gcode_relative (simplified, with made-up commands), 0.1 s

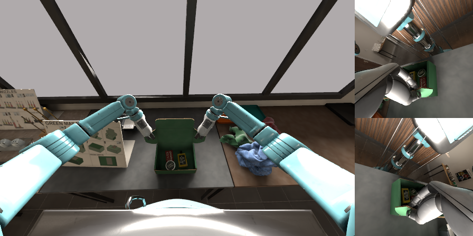R 453 -132 1042, 21 5 -98, -73 67 -12, 0, tips 15 37 123, 21 49 123, 4 55 125. L 450 157 1042, 21 -4 -98, 71 69 12, 0, tips 15 -38 124, 20 -50 124, 5 -55 125. Base. Head 0 49. Camera 95 0 1600, 66 0 -75, 0 -100 0

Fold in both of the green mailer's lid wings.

T1 G91 G1 X-2.0 Y1.2 Z0.2 A-0.1 B0.7 C-2.3 S0.0
T2 G91 G1 X-1.9 Y-1.3 Z-0.3 A-0.2 B0.7 C2.3 S0.0
